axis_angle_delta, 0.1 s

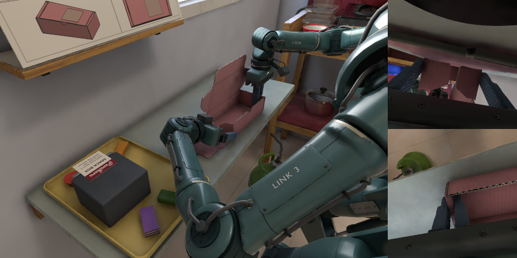R 427 -116 36, 0 0 -100, -5 100 0, 9. L 440 90 21, 4 -90 -44, 100 4 0, 100. Base. Camera 68 621 475, 54 -61 -58, -76 -65 -2

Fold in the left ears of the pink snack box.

right position: 0.1 0.1 -0.4; rotation: 0.17 0.15 -0.97 0.1; gripper: 0.7
left position: 0.0 0.0 0.0; gripper: 9.6
